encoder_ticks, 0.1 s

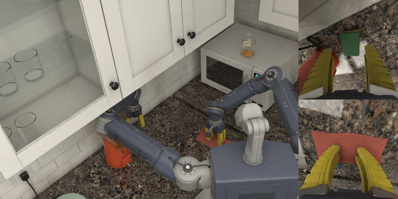R joints 104 -1 -128 95 -93 61 -71, 522 65 8, 0 0 -100, 63 77 0, 46. L joints 107 55 -127 81 -108 91 -156, 605 530 76, -9 13 -99, 48 -86 -16, 89. Camera -776 249 1460, 76 9 -65, 1 -99 -12
3232,2040,594,3133,995,2741,1243,46,3264,2669,603,2969,815,3088,275,89

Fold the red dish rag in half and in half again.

3229,2039,592,3133,992,2739,1246,45,3264,2669,603,2969,815,3088,275,88
